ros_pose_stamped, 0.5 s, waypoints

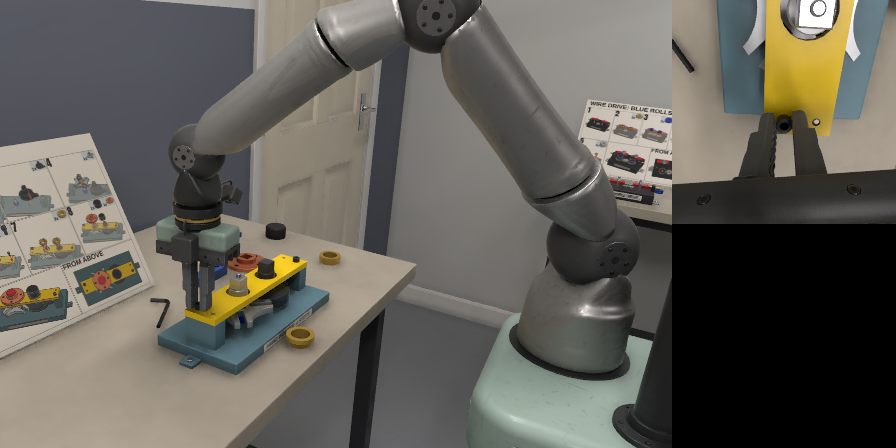R 548 193 947, -2 0 -100, -99 -12 2, 12. Camera 52 833 1360, 38 -86 -33, -90 -43 8
pose: {position: {x: 0.5477, y: 0.1932, z: 0.9470}, orientation: {x: 0.749, y: -0.663, z: -0.007, w: 0.004}}
gripper: {position: 0.0125}

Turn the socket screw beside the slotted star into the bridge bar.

pose: {position: {x: 0.5477, y: 0.1931, z: 0.9469}, orientation: {x: 0.439, y: -0.898, z: -0.007, w: 0.004}}
gripper: {position: 0.0112}
